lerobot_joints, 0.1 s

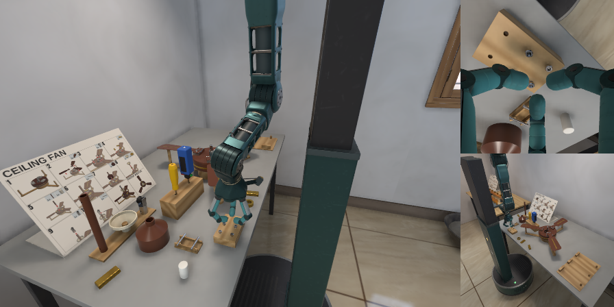R joints -81 -15 88 -14 -107 -21, 127 126 793, 1 6 -100, -21 98 6, 22, tips 0 -19 137, 17 10 136, -16 9 136. Torso joints 842. Base. Camera -65 596 1249, 34 -85 -41, -93 -36 -3
{"j1.pos": -81.1, "j2.pos": -15.4, "j3.pos": 88.5, "j4.pos": -14.2, "j5.pos": -107.0, "j6.pos": -20.5, "grip.pos": 15, "thumb_x.pos": 0.0, "thumb_y.pos": -19.3, "thumb_z.pos": 136.8, "index_x.pos": 17.1, "index_y.pos": 9.9, "index_z.pos": 136.2, "middle_x.pos": -16.1, "middle_y.pos": 9.3, "middle_z.pos": 136.1, "t1.pos": 841.5, "forward.pos": 0.0, "left.pos": 0.0, "turn_left.pos": 0.0}

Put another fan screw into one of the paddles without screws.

{"j1.pos": -81.4, "j2.pos": -15.3, "j3.pos": 85.8, "j4.pos": -13.4, "j5.pos": -106.8, "j6.pos": -19.8, "grip.pos": 15, "thumb_x.pos": 0.0, "thumb_y.pos": -19.2, "thumb_z.pos": 136.8, "index_x.pos": 17.2, "index_y.pos": 9.9, "index_z.pos": 136.2, "middle_x.pos": -16.1, "middle_y.pos": 9.8, "middle_z.pos": 136.2, "t1.pos": 841.6, "forward.pos": 0.0, "left.pos": 0.0, "turn_left.pos": 0.0}
